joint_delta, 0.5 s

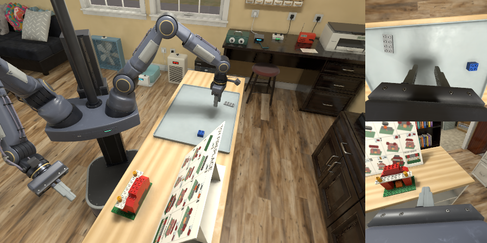R joints -19 41 -20 108 -66 -32 32, 578 -45 127, 61 59 -53, 69 -72 0, 0. L joints 70 21 -3 83 -5 57 -23, 193 662 103, 0 -1 -100, 73 -68 1, 44. Torso joints 531. Base. Camera 1012 210 765, -72 22 -66, 29 96 0

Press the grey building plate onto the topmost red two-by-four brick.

R500500500500500500500501 L599638498252546598369500 B500500500
